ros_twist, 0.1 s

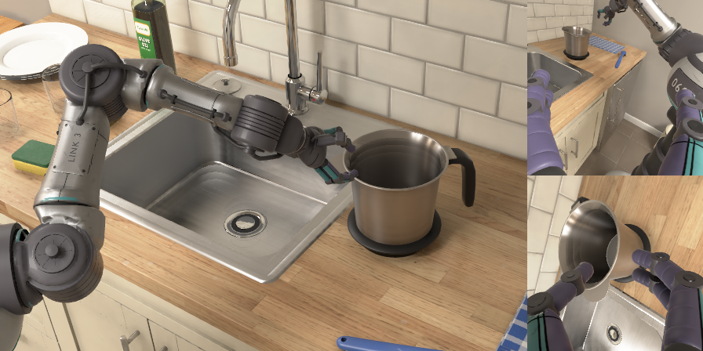R 174 -574 249, 23 -72 -65, -80 24 -55, 27, tips 0 -21 95, 8 17 96, -8 17 96. L 313 91 323, -29 -95 -7, -95 28 11, 83, tips 0 50 96, 8 -49 97, -8 -49 97. Camera -745 -379 934, 80 -6 -60, -14 -99 -8

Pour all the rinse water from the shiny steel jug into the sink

right_twist: {linear: {x: 0.095, y: -0.075, z: -0.138}, angular: {x: 0.05, y: -0.27, z: -0.54}}
right_gripper: {position: 0.029}
right_thumb: {thumb_x: 0.000, thumb_y: -0.011, thumb_z: 0.012}
right_index: {index_x: 0.000, index_y: 0.011, index_z: 0.012}
right_middle: {middle_x: 0.000, middle_y: 0.011, middle_z: 0.012}
left_twist: {linear: {x: 0.000, y: 0.000, z: 0.000}, angular: {x: 0.00, y: 0.00, z: 0.00}}
left_gripper: {position: 0.083}
left_thumb: {thumb_x: 0.000, thumb_y: 0.000, thumb_z: 0.000}
left_index: {index_x: 0.000, index_y: 0.000, index_z: 0.000}
left_middle: {middle_x: 0.000, middle_y: 0.000, middle_z: 0.000}
